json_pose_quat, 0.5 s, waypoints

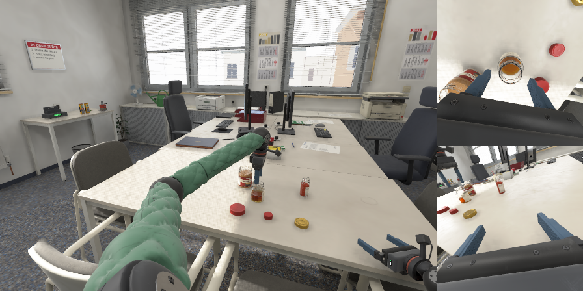R 870 425 43, 26 95 -18, 96 -26 0, 110. L 683 886 124, 0 0 -100, -70 -71 0, 77. Camera 101 93 612, 40 86 -32, 91 -42 -1
{"right": {"position": [0.870, 0.425, 0.043], "rotation": [0.389, -0.612, -0.466, -0.507], "gripper": 0.110}, "left": {"position": [0.683, 0.886, 0.124], "rotation": [0.001, 0.925, -0.380, 0.000], "gripper": 0.077}}

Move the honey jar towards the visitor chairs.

{"left": {"position": [0.683, 0.886, 0.095]}}
